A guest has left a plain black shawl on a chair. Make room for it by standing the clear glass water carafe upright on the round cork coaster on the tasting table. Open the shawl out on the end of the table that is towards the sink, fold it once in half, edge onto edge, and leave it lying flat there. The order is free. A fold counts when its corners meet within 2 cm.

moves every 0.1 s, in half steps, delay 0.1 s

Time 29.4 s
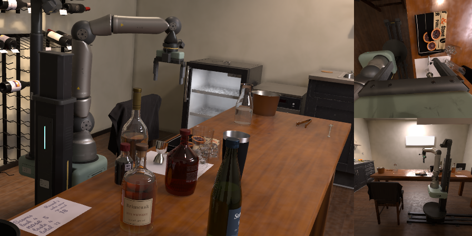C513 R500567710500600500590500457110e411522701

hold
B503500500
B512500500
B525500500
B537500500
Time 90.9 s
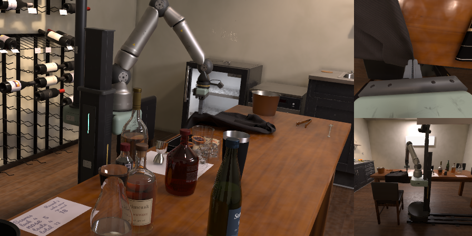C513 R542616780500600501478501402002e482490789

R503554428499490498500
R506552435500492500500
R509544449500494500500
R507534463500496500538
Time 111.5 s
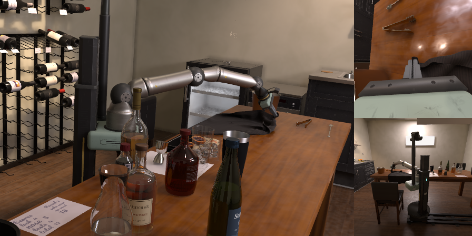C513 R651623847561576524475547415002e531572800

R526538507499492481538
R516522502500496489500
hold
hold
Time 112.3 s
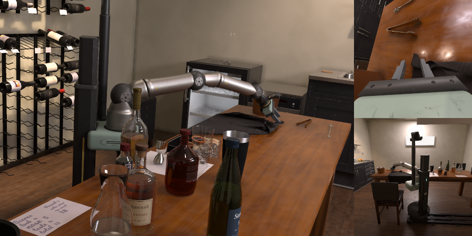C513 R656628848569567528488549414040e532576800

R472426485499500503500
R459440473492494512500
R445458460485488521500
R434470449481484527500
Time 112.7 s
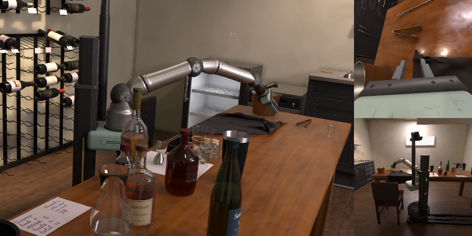C513 R649614843565571527488545411040e528559797

R425476442480484530500
R423478436480484532500
R422478435479482532500
R420478435479482532500
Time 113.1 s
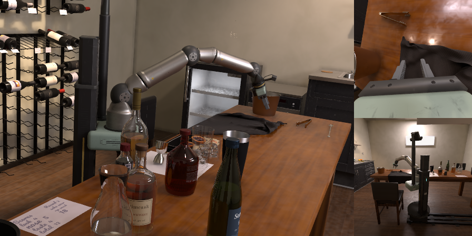C513 R633608831544587522491529405040e523545790

R420478435479484532500
R420478435479484532500
R422476435479484532500
R425476438480484530500
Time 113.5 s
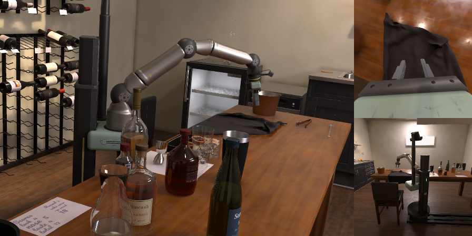C513 R617604819524596514498515401040e517536784

R433478445483486526500
R448484456486488523500
R463490467490492517500
R482494481493496509500
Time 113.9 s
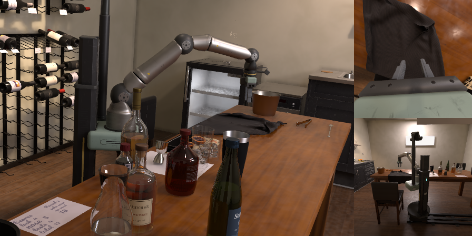C513 R602599806502600502508502400040e514531781

hold
hold
hold
R493516514
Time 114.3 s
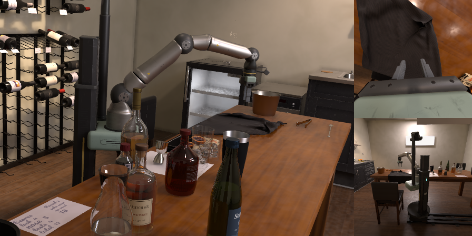C513 R600598805500600500509500400040e513531781

R484534530
R478548546500498500500
R474558554
R470566560500496500500
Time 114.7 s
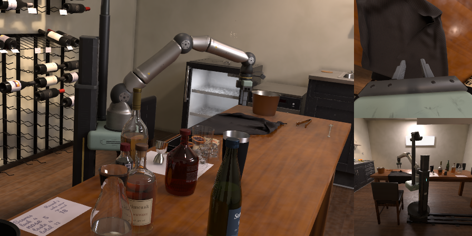C513 R597606812500600500509500400040e513530784

R470566560
R473564550502498499500
R479562539502498499500
R487560522
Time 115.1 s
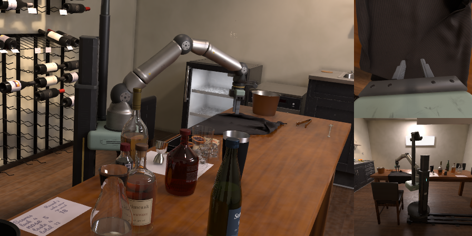C513 R591621824500600500511500401040e512532790

R494558511
R499550503
R501540502
R500522500
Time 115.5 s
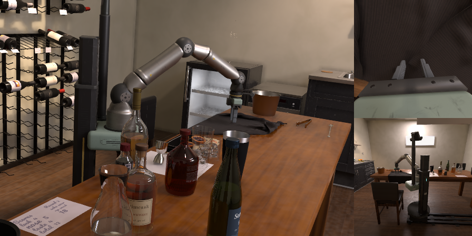C513 R590633826500600500512500401040e515536792

hold
hold
R500500500500500500460
hold
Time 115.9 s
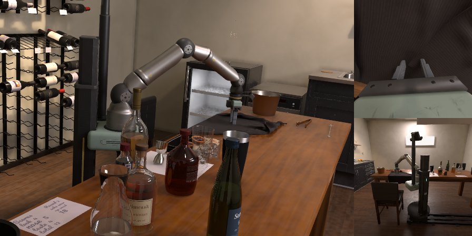C513 R589635826500600500512500401040e515537792

hold
hold
hold
hold
R505478485
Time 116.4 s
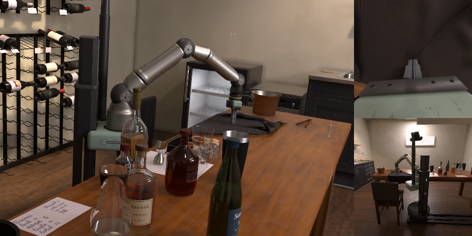C513 R589635826500600500512500401002e515537792

R509454468500498500500
R514434449
R516424439498498501500
R519426425498496501500
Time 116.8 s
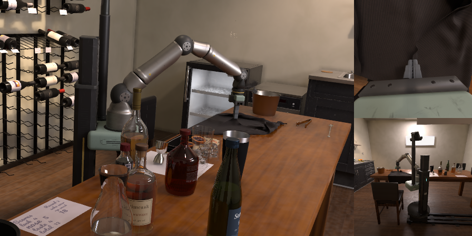C513 R592624818500600500513500401002e513533788

R522438416500494500500
R526452403500494500500
R526462399500494500500
R528468398500494500500
